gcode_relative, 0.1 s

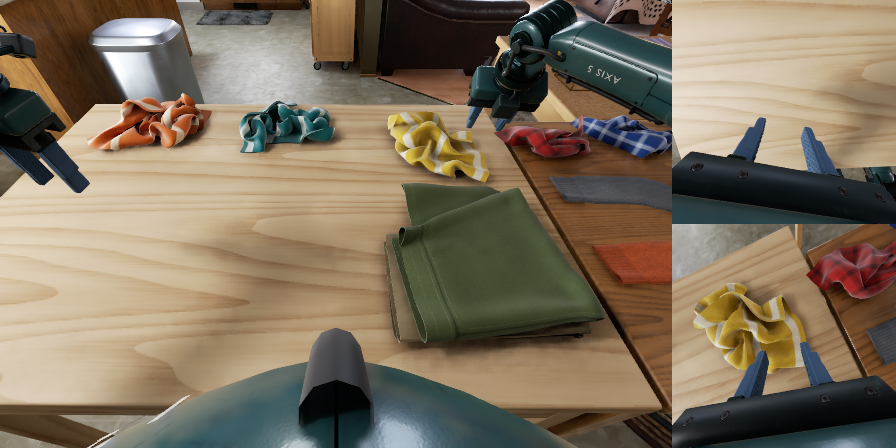R 681 -294 923, 44 -8 -89, -19 -98 0, 45. L 442 372 980, 9 -2 -100, -27 -96 0, 50. Base. Head 0 48. Camera 108 0 1259, 67 0 -74, 0 -100 0

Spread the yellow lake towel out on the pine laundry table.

T1 G91 G1 X-2.9 Y-4.4 Z-12.2 A0.8 B1.6 C-1.1 S44.8
